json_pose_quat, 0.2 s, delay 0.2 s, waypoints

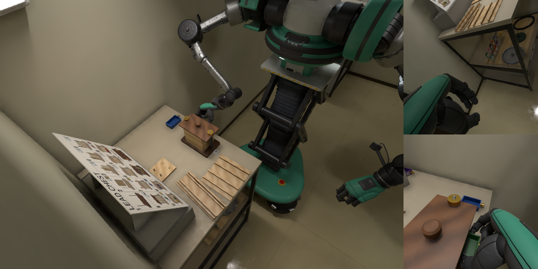R 385 -235 872, 48 1 -88, 2 -100 0, 24, tips 15 20 124, 15 73 125, 6 45 63, -10 43 56, -22 42 51. L 306 409 845, 0 0 -100, -80 60 0, 13, tips 15 -33 124, 24 -61 125, 7 -61 125, -10 -40 66, -21 -39 60. Base. Camera 862 297 1672, -41 -48 -78, -67 74 -9
{"right": {"position": [0.385, -0.235, 0.872], "rotation": [0.004, -0.969, -0.009, -0.247], "gripper": 0.024, "thumb": [0.015, 0.020, 0.124], "index": [0.015, 0.073, 0.125], "middle": [0.006, 0.045, 0.063], "ring": [-0.010, 0.043, 0.056], "little": [-0.022, 0.042, 0.051]}, "left": {"position": [0.306, 0.409, 0.845], "rotation": [0.002, -0.445, 0.896, -0.001], "gripper": 0.013, "thumb": [0.015, -0.033, 0.124], "index": [0.024, -0.061, 0.125], "middle": [0.007, -0.061, 0.125], "ring": [-0.010, -0.040, 0.066], "little": [-0.021, -0.039, 0.060]}, "base": [0.000, 0.000, 0.000]}

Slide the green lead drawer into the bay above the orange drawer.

{"right": {"position": [0.385, -0.236, 0.872], "rotation": [0.005, -0.969, -0.013, -0.246], "gripper": 0.028, "thumb": [0.015, 0.017, 0.125], "index": [0.015, 0.076, 0.125]}, "left": {"rotation": [0.001, -0.438, 0.899, 0.002], "gripper": 0.014}, "base": [0.000, 0.000, 0.001]}
